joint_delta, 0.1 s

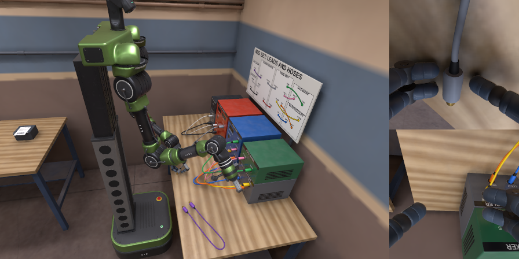R joints 34 7 119 -16 -84 -130, 496 -489 311, 36 7 -93, -18 98 0, 59, tips 0 -39 137, 12 38 138, -12 37 138. L joints -50 -11 88 -5 -35 -160, 302 -69 2, -9 -12 -99, 81 -59 0, 30, tips 0 24 130, 12 -23 130, -12 -23 131. Torso joints 754. Base. Camera 144 -1079 1061, 20 80 -56, 98 -21 4

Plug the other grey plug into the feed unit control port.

R500500500500500500499t500500499i500500500m500500499 L501500499502501498496t500496499i500502500m500502499 B500500500
